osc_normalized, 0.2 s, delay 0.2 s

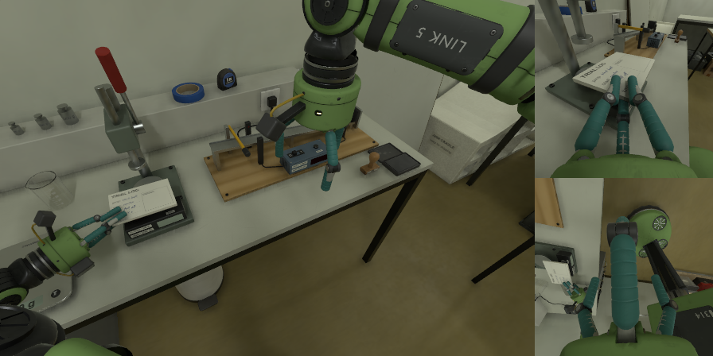R 445 53 323, 0 0 -100, 0 -100 0, 102. L 352 474 113, 95 -31 -8, -23 -83 50, 14. Camera 127 26 607, 66 22 -72, 32 -95 0

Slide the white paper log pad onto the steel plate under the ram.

[0.000, 0.000, 0.000, 0.000, 0.000, 0.000, -1.00, 0.112, 0.089, -0.073, 0.007, 0.034, -0.004, 0.99]
